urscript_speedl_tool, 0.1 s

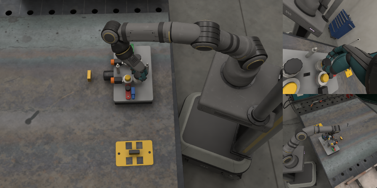R -5 1106 603, 0 100 0, 76 0 -65, 24, tips 13 22 104, 20 58 105, 5 58 105. Base. Camera 1215, 1 91 42, 100 -1 0

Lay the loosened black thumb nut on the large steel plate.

speedl(in_tool([0.002, 0.000, -0.074, 0.00, 0.00, 0.00]), a=5)
rq_move(227)
set_thumb([0.000, 0.000, 0.000])
set_index([0.000, 0.000, 0.000])
set_middle([0.000, 0.000, 0.000])
set_base([0.000, 0.000, 0.00])
